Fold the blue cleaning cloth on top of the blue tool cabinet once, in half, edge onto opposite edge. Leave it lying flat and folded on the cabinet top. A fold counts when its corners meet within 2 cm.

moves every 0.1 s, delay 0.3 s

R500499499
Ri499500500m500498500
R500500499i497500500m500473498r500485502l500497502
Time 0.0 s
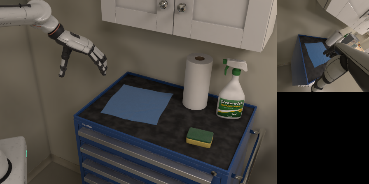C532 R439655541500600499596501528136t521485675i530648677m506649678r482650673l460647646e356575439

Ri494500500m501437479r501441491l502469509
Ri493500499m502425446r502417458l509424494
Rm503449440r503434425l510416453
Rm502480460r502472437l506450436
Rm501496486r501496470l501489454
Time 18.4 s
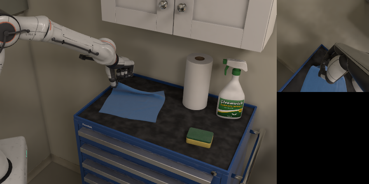C532 R472692575503600508535491593000t525556654i527574656m509564589r485561579l469560572e393583477

hold
hold
hold
R498499494
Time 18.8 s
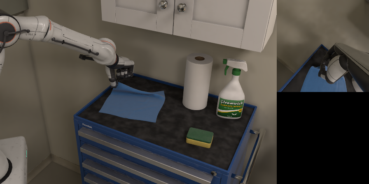C532 R472692575503600508535491593000t525556654i527574656m509564589r485561579l469560572e393583477

R496500489501500500500
R492501482
R490503477
R487505471
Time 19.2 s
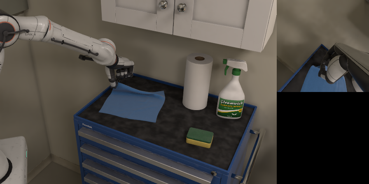C532 R472692574504600508534491593000t525556654i527574656m509564589r485561579l469560572e393583476

R486507467501499500500
R486509467
R488510471
R490509477
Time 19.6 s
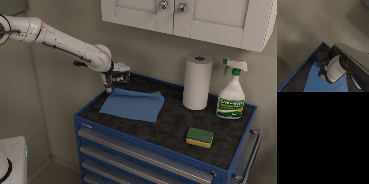C532 R467694564504599509534490593000t525556654i527574656m509564589r485561579l469560572e389580471

R492508482
R494506487
R496505491
hold
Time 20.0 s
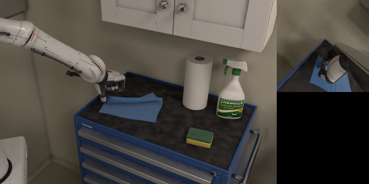C532 R462698552504599511534489593000t525555654i527574656m509564589r485561579l469560572e384578465

hold
hold
hold
hold
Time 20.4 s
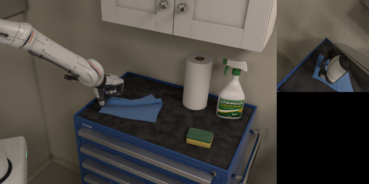C532 R461700549504599510534489593000t525555654i527574656m509564589r485561579l469560572e383577464

hold
hold
hold
hold
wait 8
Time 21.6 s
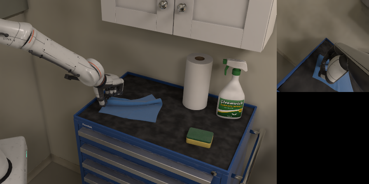C532 R461700549503599510534490594000t525555654i527574656m509564589r485561579l469560572e383577464

hold
hold
hold
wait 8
R498500497
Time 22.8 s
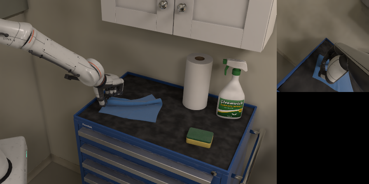C532 R461700549503599510534490594000t525555654i527574656m509564589r485561579l469560572e383577464

R496502494
R493503491
R492504488500501500500
R491505487
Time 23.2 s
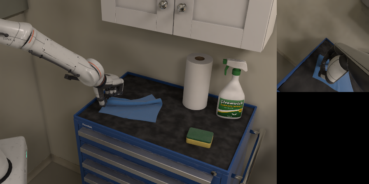C532 R461700549503599510534490594000t525555654i527574656m509564589r485561579l469560572e383577464

R492504487
R494502489
R496502492
R498501496
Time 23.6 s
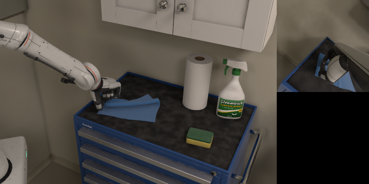C532 R458702545503599510535489593000t525555654i527574656m509564589r485561579l469560572e381577462

hold
hold
hold
hold
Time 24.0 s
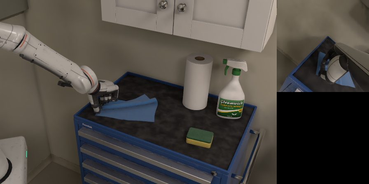C532 R456703542504599510535489593000t525555654i527574656m509564589r485561579l469560572e379576461

hold
hold
hold
hold
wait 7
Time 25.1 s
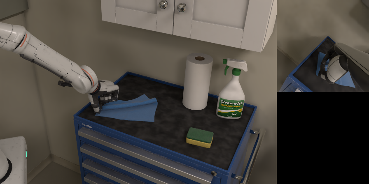C532 R456703542503599510535490593000t525556654i527574656m509564589r485561579l469560572e380576461

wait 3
R499495499500499500500
R499490499500498500500
R499484498500497500500
R499480497499496500500
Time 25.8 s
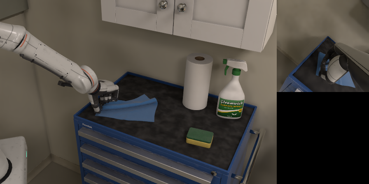C532 R456703542503599510534490593000t524556654i527574656m509564589r485561579l469560572e380576461

R497480494499493500500
R495483489500491500500
R495495488500492500500t504520489
R495506490500493501500
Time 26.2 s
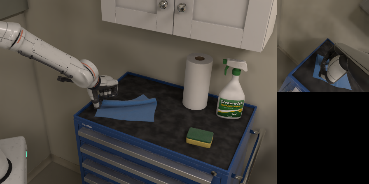C532 R455696541503600509529490595000t524556654i527574656m509564589r485561579l469560572e377575459

R497511494500495501500
R499508497
R499504498
hold
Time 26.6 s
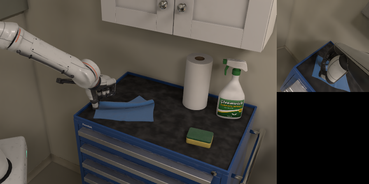C532 R453695537502599510518490598000t524556654i527574656m509564589r485561579l469560572e375575457

hold
R499502497500498500500
R499505495500497500500
R500510493500495501500
R500513492500493501500
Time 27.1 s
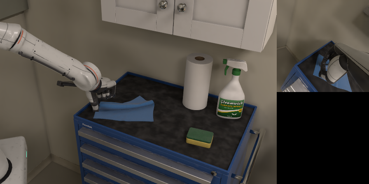C532 R453697537502599510517490598000t524556654i527574656m509564589r485561579l469560572e377575458

R501512493500494500500
R500507496500497500500
R499503498
hold
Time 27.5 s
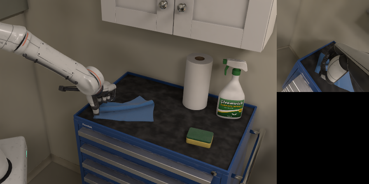C532 R453701534500600510510490599000t523556654i527574656m509564589r485561579l469560572e381576459

hold
Rt503517491i503485491m500500501r500500501l501499501
Rt502504496i501498496m500500503r500497504l502497504
Rt501489501i498514500m500500508r500498507l501498506
Rt501484502i497519501m500498509r500498512l501498507
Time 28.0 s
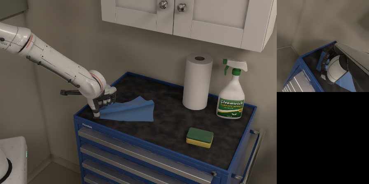C532 R453703533500600510507490599000t523556654i527574656m509564589r485561579l469560572e383577460

Rt500484503i497518503m499499507r500499509
Rt500493501i499508501r500499506l500499502
Rt500499499i500501500m500500507l500500502
Rl500500502
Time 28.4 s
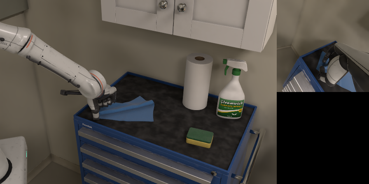C532 R453703533500600510507490599011t524543655i525590656m509562598r486557590l470556580e383577460

Rm500500503l500500503
Rm500500501
Rl501500502
hold
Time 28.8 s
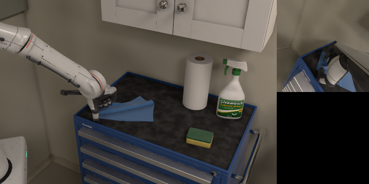C532 R453703533500600510507490599017t524540654i524594656m509562605r486557594l469556583e383577460

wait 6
R500496498500499500500
R500492498
R504486499500498499500
R508480502500496499500
R516478506499493500500
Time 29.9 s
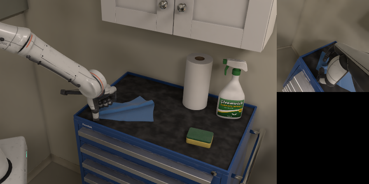C532 R453703533500600510507490599016t524540654i524594656m509562606r486557594l470556585e383577460

R525480512497489500500
R531485517496486500500
R532490520497485500500
R531495521498485500500
